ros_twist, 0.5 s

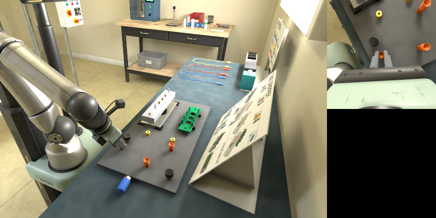R 331 3 37, 18 42 -89, 92 -38 0, 13. Camera 662 -438 529, -31 78 -54, 92 38 2

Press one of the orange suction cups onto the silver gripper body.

twist: {linear: {x: 0.003, y: 0.025, z: 0.091}, angular: {x: 0.00, y: 0.00, z: 0.00}}
gripper: {position: 0.009}
